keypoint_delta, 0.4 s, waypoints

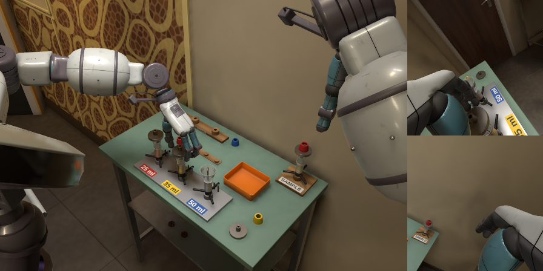R 260 389 550, 0 100 0, 75 0 66, 119, tips 21 -13 152, 30 130 154, 6 130 155. L -95 781 883, -1 100 0, -75 -1 66, 64, tips 21 -16 154, 34 -100 155, 9 -101 155. Base. Camera 934, -1 63 77, 100 2 0

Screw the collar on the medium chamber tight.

R500500500501500501501500501t500500500 L498500499488502453520500544t500500500i500500500m500500500 B500500500
